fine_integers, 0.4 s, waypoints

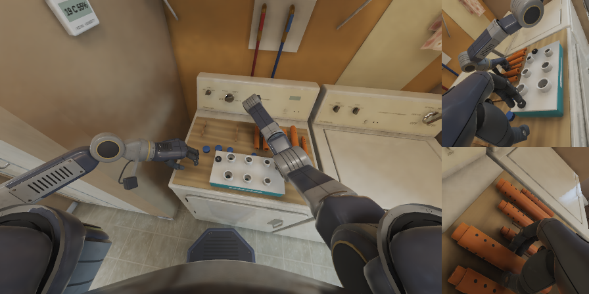R 609 -247 948, 0 0 -100, -16 -99 0, 30, tips 15 23 124, 24 67 125, 6 68 125, -10 40 66, -22 39 59. L 355 117 1101, 9 -26 -96, -33 90 -27, 35, tips 15 -22 125, 24 -72 126, 7 -72 126, -10 -40 66, -21 -39 60. Base. Head 0 55. Camera 106 1 1565, 57 0 -82, 0 -100 0
60926,-24681,94836,-31285,2597,10,2982,1456,2268,12415,2355,6703,12523,598,6798,12544,-953,4047,6553,-2157,3920,5903,35514,11730,110073,-5279,30208,-4213,3521,1497,-2167,12462,2420,-7172,12552,663,-7205,12564,-986,-4022,6606,-2137,-3889,5964,0,0,0,0,9594

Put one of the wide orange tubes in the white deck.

60666,-24421,96718,-31335,2473,-7,1006,1671,4750,11686,2257,5624,12201,525,5569,12104,-953,4047,6253,-2057,3920,5703,35504,11657,110146,-5283,30213,-4214,3560,1446,-2114,12466,2425,-7238,12548,665,-7197,12565,-992,-4025,6580,-2092,-3947,5886,1,29,5,-20,9589
